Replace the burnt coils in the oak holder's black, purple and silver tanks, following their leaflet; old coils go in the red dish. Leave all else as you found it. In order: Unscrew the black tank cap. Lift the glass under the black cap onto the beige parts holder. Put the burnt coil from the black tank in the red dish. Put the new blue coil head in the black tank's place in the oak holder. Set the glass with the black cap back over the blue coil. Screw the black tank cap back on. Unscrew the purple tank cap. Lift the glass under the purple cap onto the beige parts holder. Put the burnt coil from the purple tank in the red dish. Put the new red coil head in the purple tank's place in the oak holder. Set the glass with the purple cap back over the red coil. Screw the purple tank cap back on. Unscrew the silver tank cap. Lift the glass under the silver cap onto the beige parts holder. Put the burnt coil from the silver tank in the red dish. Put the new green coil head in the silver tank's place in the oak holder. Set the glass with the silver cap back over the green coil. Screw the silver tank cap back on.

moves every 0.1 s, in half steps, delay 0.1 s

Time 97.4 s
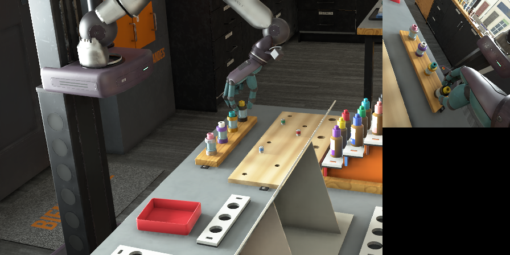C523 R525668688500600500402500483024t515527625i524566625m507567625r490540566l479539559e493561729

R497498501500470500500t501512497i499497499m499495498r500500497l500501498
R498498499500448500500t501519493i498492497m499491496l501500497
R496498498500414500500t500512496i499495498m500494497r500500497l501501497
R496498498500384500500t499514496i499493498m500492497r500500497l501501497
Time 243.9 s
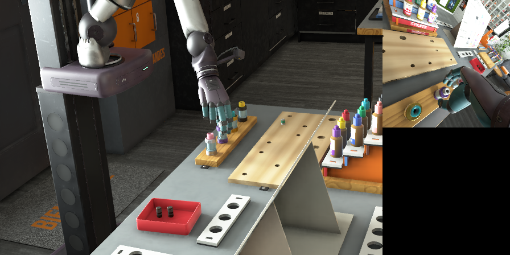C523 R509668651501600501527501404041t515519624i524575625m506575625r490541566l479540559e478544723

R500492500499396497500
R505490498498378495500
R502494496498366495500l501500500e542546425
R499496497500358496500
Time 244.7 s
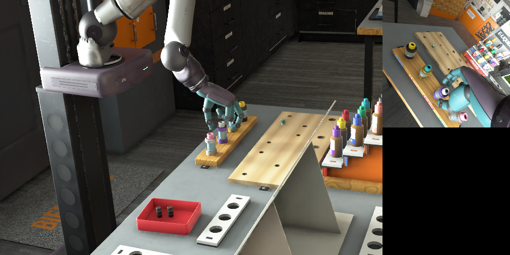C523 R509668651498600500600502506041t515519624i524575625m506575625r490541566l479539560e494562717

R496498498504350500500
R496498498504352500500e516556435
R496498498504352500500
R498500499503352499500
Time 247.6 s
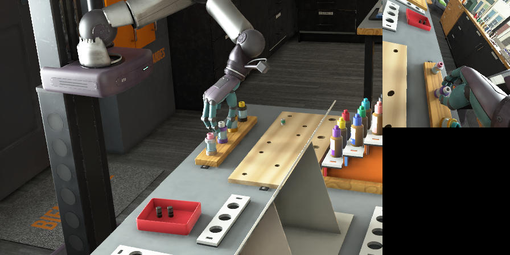C523 R509668652501600499410500457023t515529624i524566625m507568625r490541565l479539559e503590746

R496500498501616498500t502519494i499490497m499489496r500500497l501500497
R496498498501636498500
R496498498500646500500r500500497l500500498
R496500498502648501500r500500497l500500498e497482363
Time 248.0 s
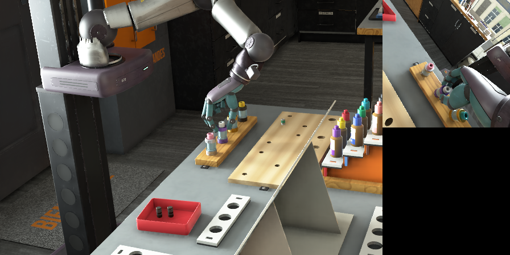C523 R509668652501600498400501509020t515530624i524565625m505566625r490540561l479539555e506593733

R498500499503648499500e480448362
R498498499503648499500r500501498l500501498e465420368
R497498501503650499500e455414384
R499498502503650499500
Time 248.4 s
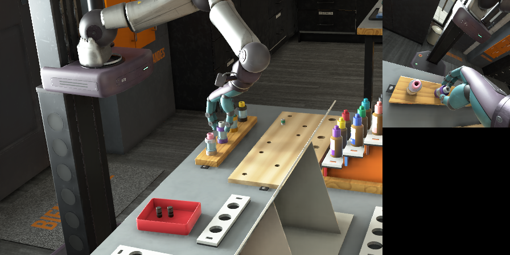C523 R509668651499600498437501578020t514530624i524565625m505566624r491541558l479539553e505587712

R499498502501650498500m501491497r499501499l500501499
R500498500501650498500
R500498500501648498500
R500498500501648498500r500501499l500501499
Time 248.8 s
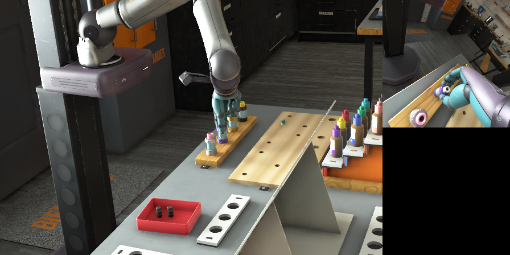C523 R509668651498600499514501599021t515530624i525565625m507566624r490542557l478541551e499577701

R502498501501648498500
R502498501500648500500
R502498501498648499500
R500498500498648499500e488454591
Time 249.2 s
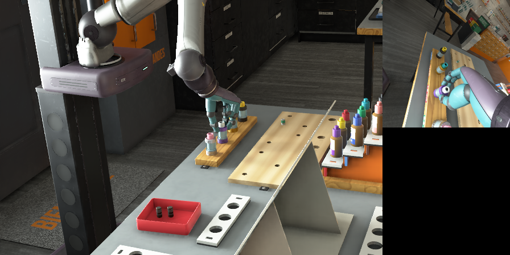C523 R508668651498600501581501558021t516529624i525565625m507565624r490543556l478542551e496569705

R500498500498650499500
R500498500498650499500m499494498r500501500
R500498500498648499500e482472630
R500498500498648499500
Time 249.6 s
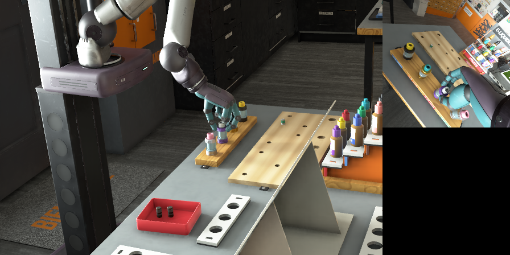C523 R508668651499600502598501481021t515528624i524563624m506564624r490543556l478542550e494562719

R500498500497644501500
R500498500497620501500
R498498499497592501500t503522493
R499500497497568501500
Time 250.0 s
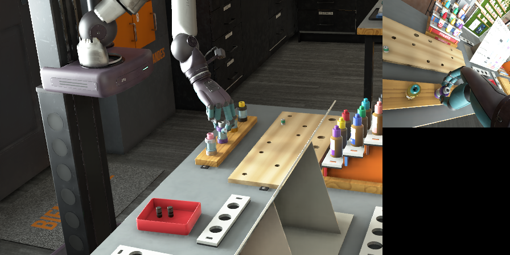C523 R508668652501600503556502417020t513529624i524563624m506565624r490543556l478542550e488555735

R500498496496556500500
R502496495496552500500
R502496495496564500500
R501496494497592501500
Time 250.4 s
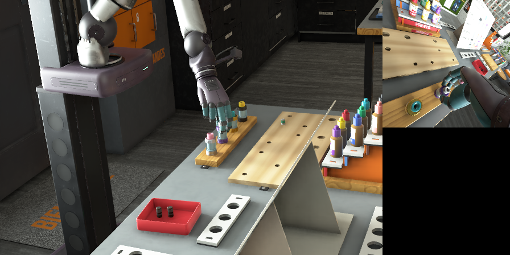C523 R508668652502600502524501403020t513529624i524564624m506565624r490543556l478542550e478544723

R501496494499620502500t505521493i498493498m500492497
R497498497502638501500
R498498499504646502500
R498498499504648502500
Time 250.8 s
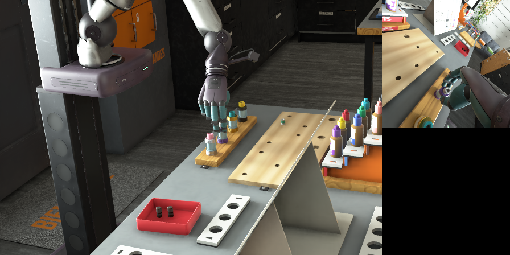C523 R509668652503600499468500405020t511528624i524562624m506564624r490543556l478542550e477544714

R498498499504648502500t508523493m500493498e552564447
R498498499502648501500
R497498501502648501500
R497498501500496500500t512521493m499490496e499500502
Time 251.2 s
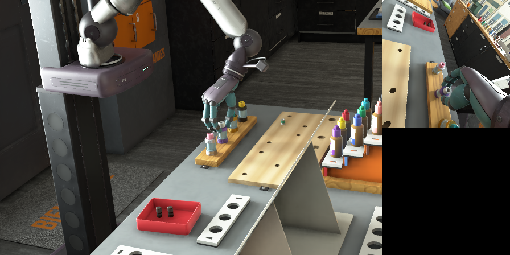C523 R509668651502600498409501458020t509529624i524563624m506566625r490543556l478542550e485553707

R498498499
hold
Rt510521493i498490497m500493497
hold
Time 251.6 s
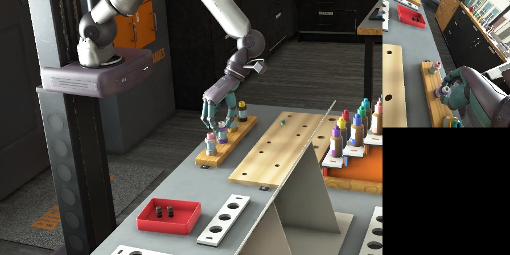C523 R509668652502600498409501459020t514529624i524566625m505564625r490543556l478542550e485553707

Rt506519494i498490497m500494498
Rt503509498i499495499m500497499
R499496493t500499500i500501500m500501500
Rt500498500i500503500m500503500
R501496494t501496500i500505500m500504500
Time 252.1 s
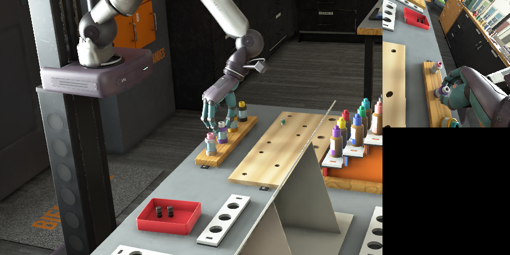C523 R509668652502600499410501457022t514528624i523566625m505564625r490543556l478542550e485553707

R500480496t501489500i500510500m500511500r500499502l500499501
R499458497t501489500i500507500m501510500r500498506l501498505
R492440488500512500500t500493500r500499504l500499504
R485434474500532500500t500499500m501502500r500497504l500500504
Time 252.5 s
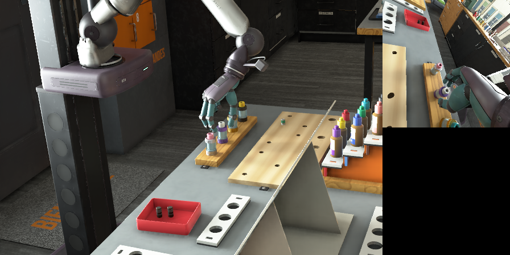C523 R509666651502600498410501456042t515518624i523575625m505575625r490542558l478540552e484551708

R474448449500562500500r500498504l500499504
R466470428500590500500l501499504
R460492419500602500500r500500502
R458508418500604500500i500501500r500500502
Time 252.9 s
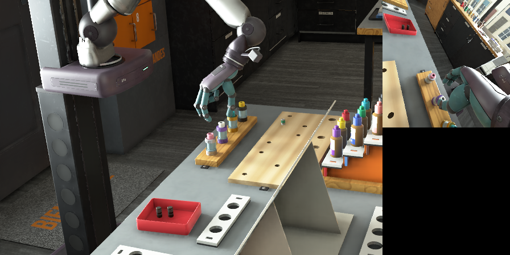C523 R506657646501600497402501481045t515517624i523576625m506577625r490540564l478539558e482551704

R468528435501582498500l500500501
R477550457501554498500r500501501
R487560479e512546453
R493558490500510500500
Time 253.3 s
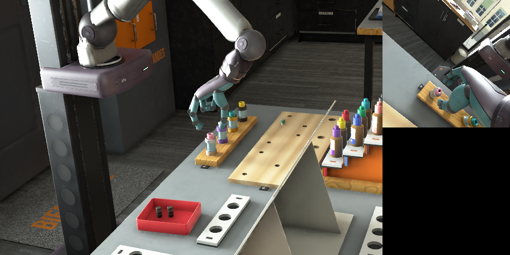C523 R501660634500600497404501530045t515517624i523577625m506577625r490540566l479539560e485560690

R497540497
hold
R497508501
hold
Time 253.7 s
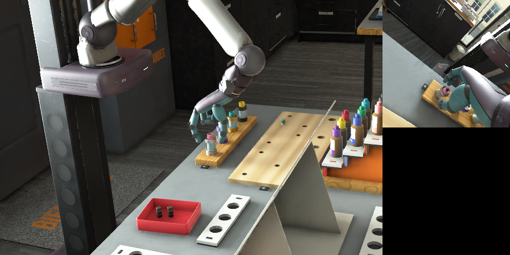C523 R500668633500600497406501534045t515517624i523577625m506577625r490540566l479539560e486565687

hold
hold
hold
R499498502500498500500t500508500i500492500m500492500
R498498504500494500500t500512500i500489500m500489500
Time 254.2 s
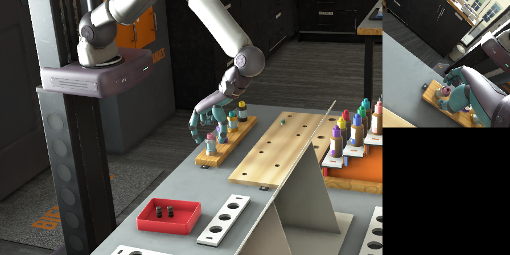C523 R500668633500600497406501534041t515519624i523575625m506575625r490540566l479539560e486565687

R500498504500490500500t500512500i500489500m500488500
R498498504500486500500t500502500i500499500m500499500
R499498502500470500500t501507498i500499499m500498499r500500498l500500498
R497498501500448500500t501515495i499495498m499495497r500500497
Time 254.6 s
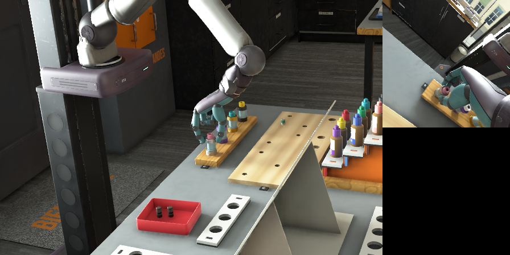C523 R500668634500600497404501529026t515526625i524567625m506567625r490540566l479539560e487565688

R497498501500414500500t502519494i499492498m499492497r500500497l501500497
R497498501500384500500r500500497
R496496500500364500500t500518494i499491498m500492497r500500497l501501498e473434565
R496496498500354500500t497518494m501493498r500500497l501501498
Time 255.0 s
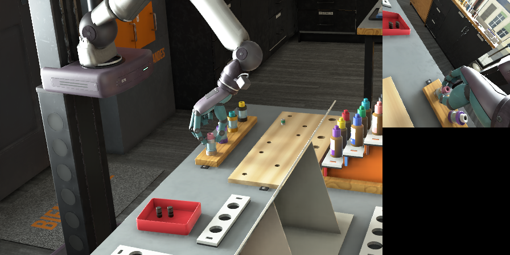C523 R500668634502600498401501483021t518529624i523565624m505565624r490540562l479539556e486560694

R496496498500350500500t497518494i499492498r500500497l500500498
R496496498498348499500l500500498
R498498499498348499500t499519494r500501497l500500498e457446538
R498498499498350499500
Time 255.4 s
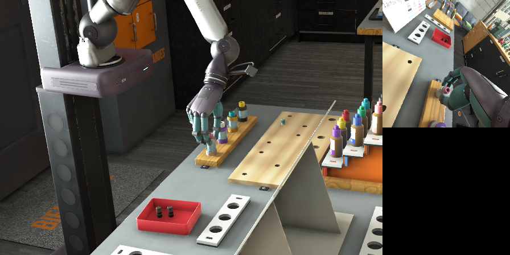C523 R500668633503600500445501417021t515528624i523563624m506564624r491540559l479540554e480549703

R497500501500356500500t501520494i499495499l500501498
R495500502502362501500e536518553
R497500503502362501500r499501499e554542541
R497498501500360500500
